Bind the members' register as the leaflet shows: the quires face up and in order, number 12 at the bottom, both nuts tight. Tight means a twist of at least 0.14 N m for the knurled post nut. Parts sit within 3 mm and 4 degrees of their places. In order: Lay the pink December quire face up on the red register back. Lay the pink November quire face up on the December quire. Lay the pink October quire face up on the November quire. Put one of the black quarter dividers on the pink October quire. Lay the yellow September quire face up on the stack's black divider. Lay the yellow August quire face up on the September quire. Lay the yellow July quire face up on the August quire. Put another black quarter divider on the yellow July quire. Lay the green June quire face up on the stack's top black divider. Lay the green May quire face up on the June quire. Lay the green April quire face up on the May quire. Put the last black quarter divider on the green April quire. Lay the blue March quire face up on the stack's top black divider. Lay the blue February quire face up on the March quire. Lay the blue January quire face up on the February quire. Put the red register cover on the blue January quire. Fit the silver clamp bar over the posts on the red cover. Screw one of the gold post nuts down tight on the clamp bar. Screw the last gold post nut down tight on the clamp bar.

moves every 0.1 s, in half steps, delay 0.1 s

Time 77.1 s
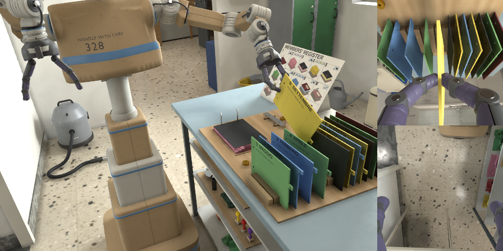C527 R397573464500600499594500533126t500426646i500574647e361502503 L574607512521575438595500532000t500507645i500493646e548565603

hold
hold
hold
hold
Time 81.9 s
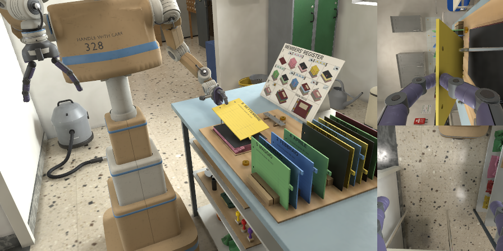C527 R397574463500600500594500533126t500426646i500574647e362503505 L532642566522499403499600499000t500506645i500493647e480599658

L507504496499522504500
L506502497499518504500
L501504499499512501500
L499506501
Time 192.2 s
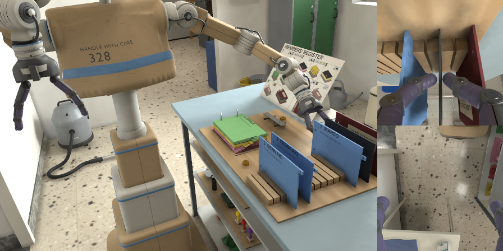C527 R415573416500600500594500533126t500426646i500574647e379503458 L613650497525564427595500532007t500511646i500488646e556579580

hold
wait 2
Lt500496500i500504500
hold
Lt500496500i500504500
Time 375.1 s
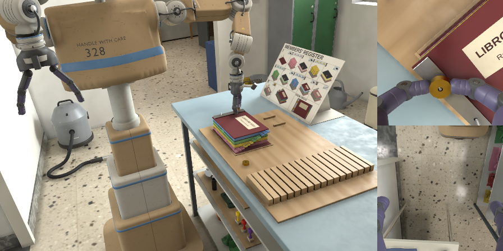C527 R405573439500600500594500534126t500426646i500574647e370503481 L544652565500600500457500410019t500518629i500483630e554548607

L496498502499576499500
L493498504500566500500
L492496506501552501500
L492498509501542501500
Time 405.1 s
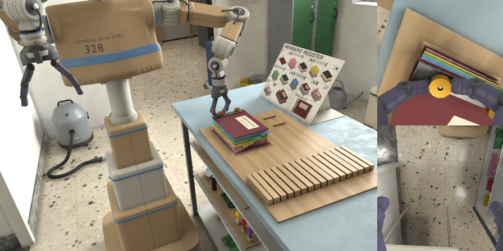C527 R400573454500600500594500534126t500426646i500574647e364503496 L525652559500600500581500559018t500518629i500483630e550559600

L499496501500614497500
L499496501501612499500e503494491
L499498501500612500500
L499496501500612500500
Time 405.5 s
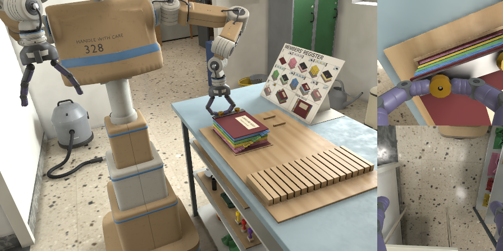C527 R400573454500600500594500534126t500426646i500574647e365503496 L525652559500600500599500490018t500518629i500483630e550559599

L499496501499614499500
L499498501499612499500
L499496501499614499500
L499496501500612500500
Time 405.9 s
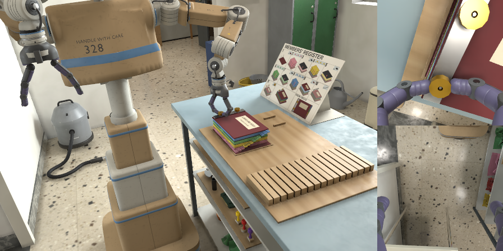C527 R400573454500600500594500534126t500426646i500574647e365503496 L525652559500600500551500414018t500518629i500483630e550558599

L499498501500610500500
L499498501499610499500e500496494
L499496501499610499500
L500496500500614500500
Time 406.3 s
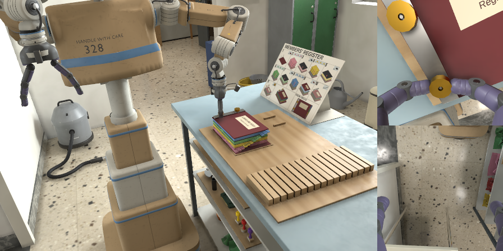C527 R400573454500600500594500534126t500426646i500574647e365503496 L525652559500600500483500401018t500518629i500484630e550558599

L497498500500612500500
L497496500499612499500
L497496500499612499500
L497498500500610500500e501494493
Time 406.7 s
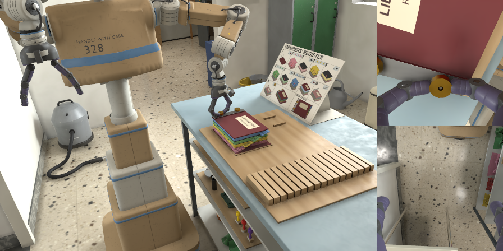C527 R400573454500600500594500534126t500426646i500574647e365503496 L525652559500600500416500446018t500518629i500484630e550557599

L497498500501600499500
L497496500500578500500
L497496500500546500500
L497496500500516500500
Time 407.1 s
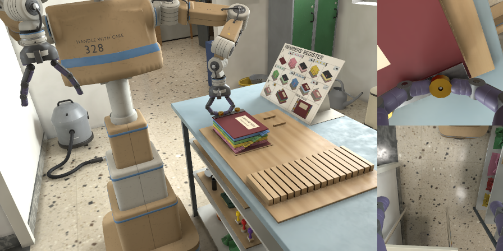C527 R400573454500600500594500534126t500426646i500574647e365503496 L525652559500600500401500514018t500518629i500484630e550556598

hold
hold
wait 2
L496496502500498500500t500496498i500508497
L496496502500492500500t500501500i500501500
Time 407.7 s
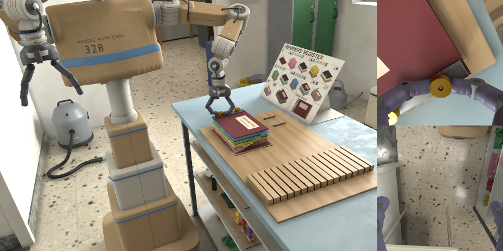C527 R400573454500600500594500534126t500426646i500574647e365503496 L525652559500600500402500520018t500518629i500484630e550556598

L497498500500470500500t500502500i500498500
L497498500500442500500t500504500i500496499
L497498503500414500500t500504500i500496499
L497498503500392500500
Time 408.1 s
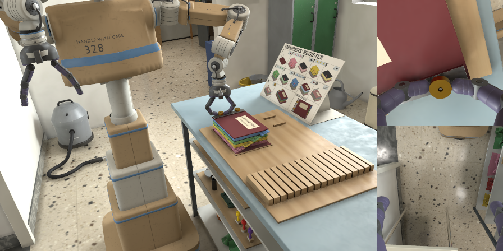C527 R400573454500600500594500534126t500426646i500574647e365503496 L525652559500600500400500491025t500522629i500480630e550557598

L497496503500382500500t500501500i500498500
L499496501500382500500
L497498503500382500500i500499501e500498494
L497498503500382500500t500500501
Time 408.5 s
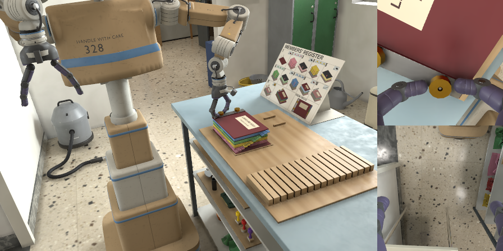C527 R400573454500600500594500534126t500426646i500574647e365503496 L525652559500600499441499419029t500524629i500478630e550558599

L497496500500382500500
L497496500500382500500
L499496501500382500500
L497496503500382500500
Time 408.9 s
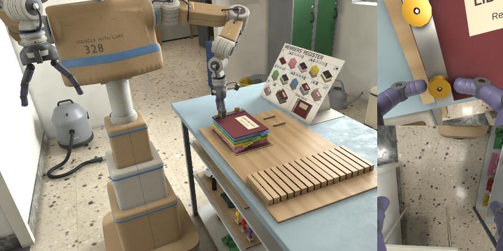C527 R400573454500600500594500534126t500426646i500574647e365503496 L525652559500600499523499403030t500524630i500477631e550557599

L497498503500382500500
L497498500500382500500
L497498500500378500500
L497496500500380500500e501498496
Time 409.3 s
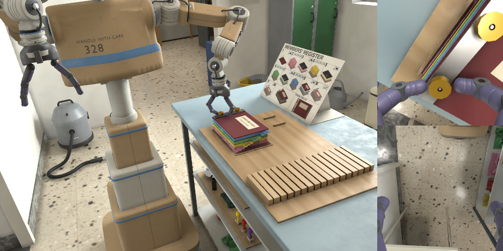C527 R400573454500600500594500534126t500426646i500574647e365503496 L525652559500600499589499455030t500524630i500477631e550559600

L497496503500382500500
L499496501500382500500
L497498500499382501500
L496498502499380501500
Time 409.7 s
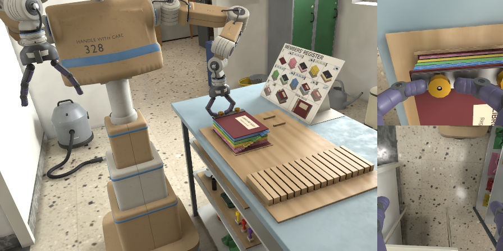C527 R400573454500600500594500534126t500426646i500574647e365503496 L525652559501600500592500539030t500524630i500477631e550559599

L497496503500380500500
L497496503501380501500
L497496500499382501500
L497498500500382500500e501498496
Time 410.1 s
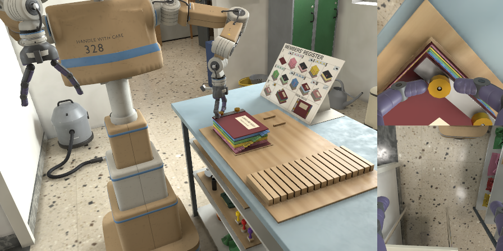C527 R400573454500600500594500534126t500426646i500574647e365503496 L525652559500600500529500596030t500524630i500477631e550560600

L499498501500382500500
L497496500500384500500
L497496503500400500500
L497496503500420500500
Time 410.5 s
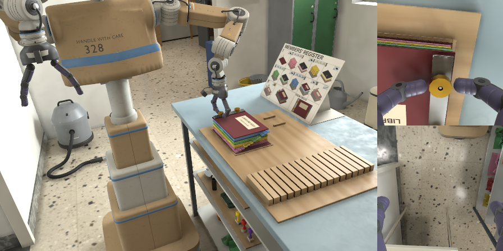C527 R400573454500600500594500534126t500426646i500574647e365503496 L525652559500600500448500585030t500524630i500477631e550560600

L499496501500452500500
hold
hold
L496498502
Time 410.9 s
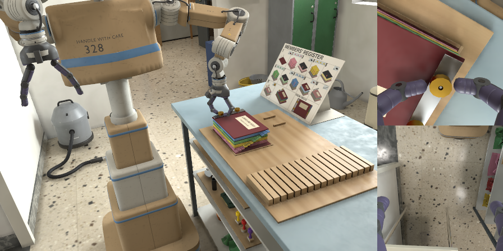C527 R400573454500600500594500534126t500426646i500574647e365503496 L525652559500600500426500567030t500524630i500477631e550560600

L496498502499500499500t500495500i500505500
hold
Lt500495500i500505500
L499496501500502500500t500502500i500501500
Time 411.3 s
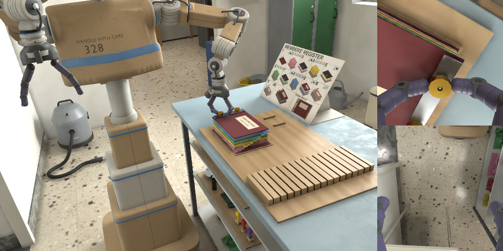C527 R400573454500600500594500534126t500426646i500574647e365503496 L525652559500600500426501567023t500520630i500480631e550560600

L499496501500504500500t500498498i500506497
L499498501500514500500t500494496i500512494
L496498502500532500500t500491495i500515492
L496496502500564500500
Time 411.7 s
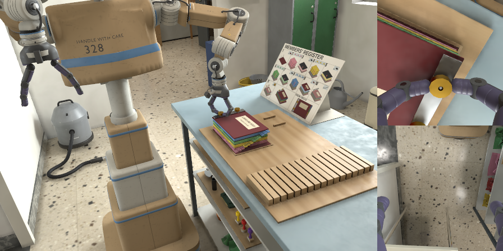C527 R400573454500600500594500534126t500426646i500574647e365503496 L525652559500600500434500575020t500519629i500483630e550560600

L496496502500594500500t500491496i500515493
L497496503500610500500
L497496503499614499500t500491496e500492492
L497496503499614499500
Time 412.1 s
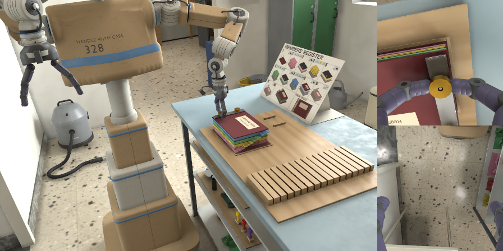C527 R400573454500600500594500534126t500426646i500574647e364503496 L525652559500600500502500600019t500518629i500483630e550559600

L497496503501612499500
L497496503501614499500
L499496501500612500500
L499496501500614500500
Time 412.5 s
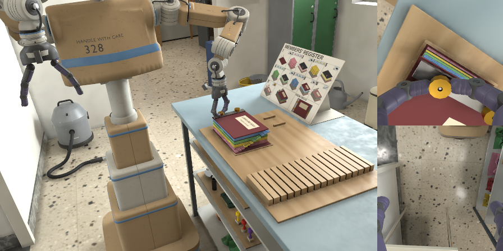C527 R400573454500600500594500534126t500426646i500574647e364503496 L525652559500600500575500566019t500518629i500483630e550559600

L499496501499612499500
L499496501499612499500
L499496501499610499500
L499496501501612499500
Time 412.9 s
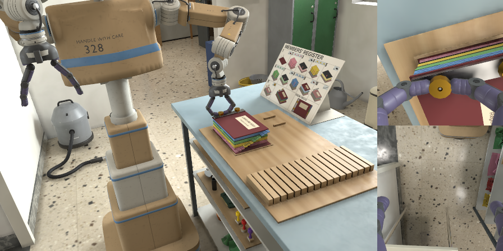C527 R400573454500600500594500534126t500426646i500574647e365503496 L525652559500600499600500501019t500518629i500483630e550559600

L499496501501614499500e501496490
L499496501500614500500
L499496501499610499500
L499496501499612499500
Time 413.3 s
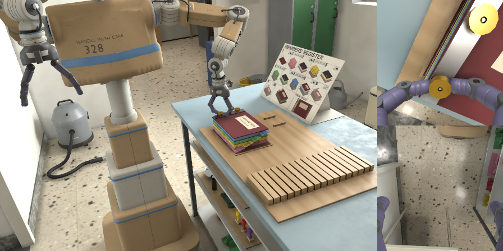C527 R400573454500600500594500534126t500426646i500574647e365503496 L525652559500600500569500428019t500518629i500483630e550558599

L497496500500614500500
L497496500500612500500
L496496502500614500500
L496496502499612499500e500492492
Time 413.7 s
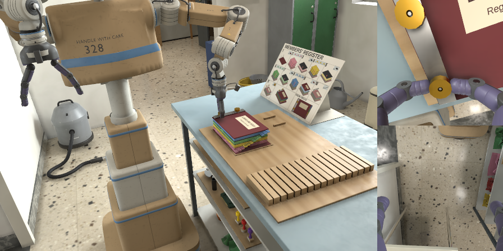C527 R400573454500600500594500534126t500426646i500574647e365503496 L525652559500600500494500400019t500518629i500483630e550558599

L496496502499614499500
L499496501500612500500
L499496501500612500500
L496496502500612500500
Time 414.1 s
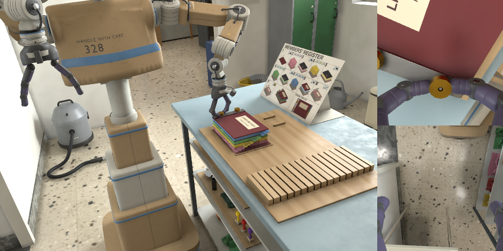C527 R400573454500600500594500534126t500426646i500574647e364503496 L525652559500600500423500436018t500518630i500483630e550557598

L497496503500612500500
L497496503500598500500
L497496503499580499500
L497496503499548499500
